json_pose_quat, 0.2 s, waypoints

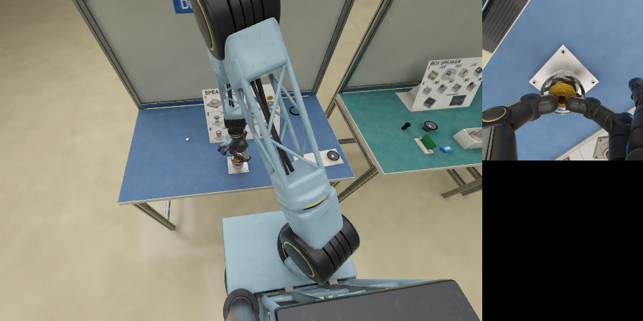R 541 142 82, -2 -2 -100, 76 65 -3, 9, tips 0 -18 158, 30 105 171, 0 14 161, -30 106 170. Base. Camera 8 194 917, 52 -7 -85, -13 -99 0
{"arm": {"position": [0.541, 0.142, 0.082], "rotation": [0.007, -0.419, -0.908, 0.014], "gripper": 0.009, "thumb": [0.000, -0.018, 0.158], "index": [0.030, 0.105, 0.171], "middle": [0.000, 0.014, 0.161], "ring": [-0.030, 0.106, 0.170]}, "base": [0.000, 0.000, 0.000]}

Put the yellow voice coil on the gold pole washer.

{"arm": {"position": [0.543, 0.142, 0.076], "gripper": 0.000, "thumb": [0.000, -0.015, 0.157], "middle": [0.000, 0.009, 0.158], "ring": [-0.030, 0.106, 0.171]}}
